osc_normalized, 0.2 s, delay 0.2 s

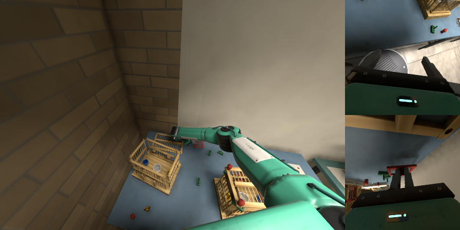R 667 -283 46, 0 -71 -70, 100 -1 1, 11. L 114 15 88, 30 -66 -69, -70 -64 32, 110. Base. Head -10 40. Camera 137 -14 812, 75 -13 -65, -17 -98 0

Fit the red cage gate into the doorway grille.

[0.000, -0.002, 0.006, 0.000, 0.000, 0.000, 1.00, 0.000, 0.000, 0.000, 0.000, 0.000, 0.000, -1.00, 0.000, 0.000, 0.000, 0.000, 0.000]
